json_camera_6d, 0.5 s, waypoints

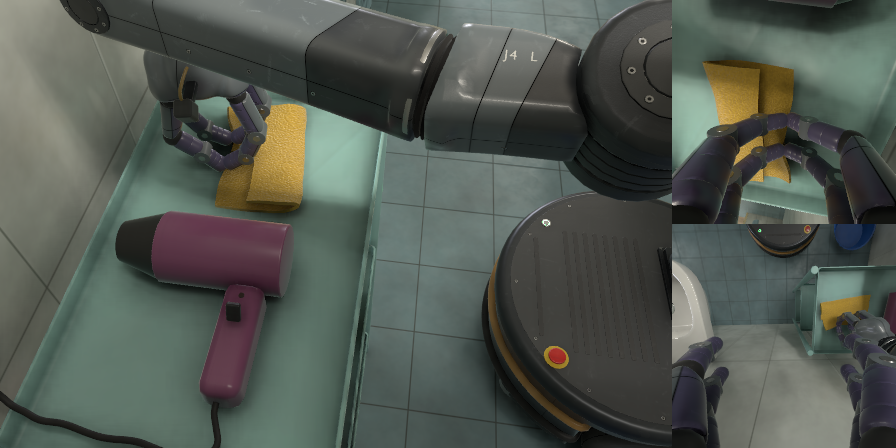R -84 -437 637, 1 59 81, -15 80 -58, 151, tips 22 -87 176, 22 87 176, -22 87 176, -22 -87 176. L -132 -94 734, 10 59 80, -99 3 9, 0, tips 22 9 172, 22 -4 169, -22 -7 171, -22 8 172. Camera 1356, -1 -59 -81
{"right": {"position": [-0.084, -0.437, 0.637], "rotation": [0.989, 0.114, -0.093, -0.147, 0.799, -0.584], "gripper": 0.151, "thumb": [0.022, -0.087, 0.176], "index": [0.022, 0.087, 0.176], "middle": [-0.022, 0.087, 0.176], "ring": [-0.022, -0.087, 0.176]}, "left": {"position": [-0.132, -0.094, 0.734], "rotation": [-0.028, 0.809, -0.587, -0.995, 0.034, 0.095], "gripper": 0.000, "thumb": [0.022, 0.009, 0.172], "index": [0.022, -0.004, 0.169], "middle": [-0.022, -0.007, 0.171], "ring": [-0.022, 0.008, 0.172]}}

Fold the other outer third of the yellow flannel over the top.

{"right": {"position": [-0.084, -0.437, 0.638], "rotation": [0.989, 0.114, -0.092, -0.147, 0.798, -0.584], "gripper": 0.151, "thumb": [0.022, -0.087, 0.176], "index": [0.022, 0.087, 0.176], "middle": [-0.022, 0.087, 0.176], "ring": [-0.022, -0.087, 0.176]}, "left": {"position": [-0.127, -0.093, 0.735], "rotation": [-0.028, 0.809, -0.586, -0.991, 0.054, 0.122], "gripper": 0.000, "thumb": [0.022, -0.007, 0.165], "index": [0.022, 0.015, 0.160], "middle": [-0.022, 0.016, 0.160], "ring": [-0.022, -0.016, 0.159]}}
